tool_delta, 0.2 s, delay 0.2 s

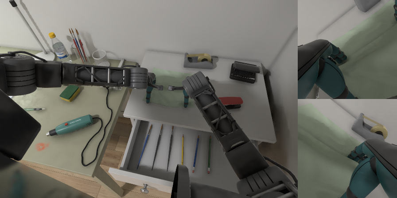R 141 649 493, 0 100 1, 22 -1 97, 96, tips 16 -10 123, 21 106 124, 4 107 126, -13 107 122. L -27 649 525, 0 100 1, -22 1 -98, 96, tips 15 12 123, 21 -106 124, 4 -107 125, -13 -106 122. Base. Camera 1523, -4 80 59, 100 5 0

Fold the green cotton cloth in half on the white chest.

R500496471503500500500t499501502i500497501m500496500r500497500 L498503470497500500500t500497501i500503501m500504501r500503500 B500500500
